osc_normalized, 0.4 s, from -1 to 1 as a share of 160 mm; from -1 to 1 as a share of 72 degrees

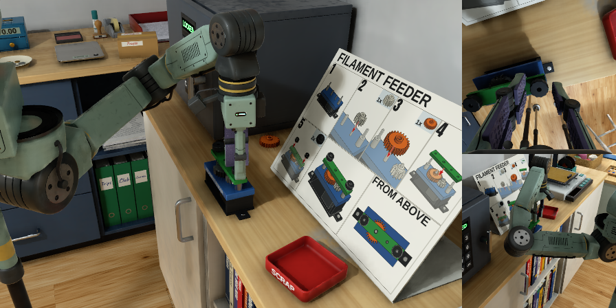R 583 -40 967, 1 -1 -100, -21 -98 1, 38. Base. Camera 343 -724 1405, 27 82 -50, 95 -31 0

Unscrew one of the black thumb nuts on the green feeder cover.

[0.000, 0.000, 0.000, 0.000, 0.000, 0.000, 1.00, 0.000, 0.000, 0.000]
